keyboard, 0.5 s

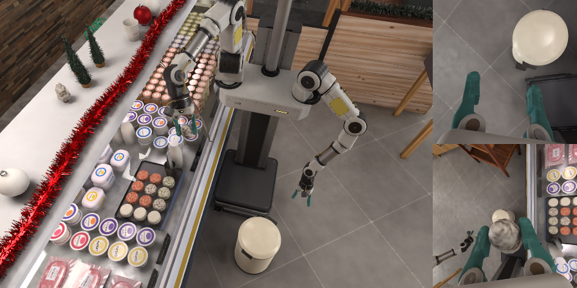R -82 766 651, 18 85 -50, -98 22 2, 41. L 481 1358 692, -8 92 -39, -80 18 58, 71. Camera 2007, 2 79 61, 100 -3 0

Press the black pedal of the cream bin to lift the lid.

R> d116 f42 w6 i1 q15 l2 x10
